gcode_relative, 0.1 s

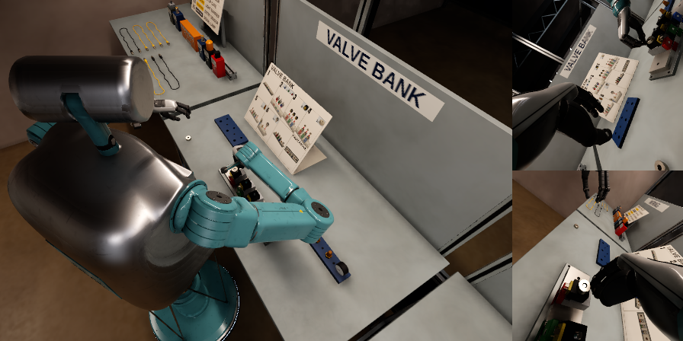R 411 -65 111, 3 2 -100, 72 69 4, 0, tips 16 52 118, 23 55 124, 5 46 120. L 479 258 173, 50 -19 -84, -45 78 -44, 35, tips 15 -22 124, 24 -71 125, 7 -72 126. Base. Camera -153 -455 977, 53 30 -79, 50 -87 0

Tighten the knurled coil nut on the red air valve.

T1 G91 G1 X0.0 Y-0.5 Z0.3 A0.0 B0.0 C0.0 S0.4
T1 M100 (thumb) -1.2 -11.2 4.7
T1 M100 (index) 1.4 4.6 2.0
T1 M100 (middle) 0.2 5.3 3.0
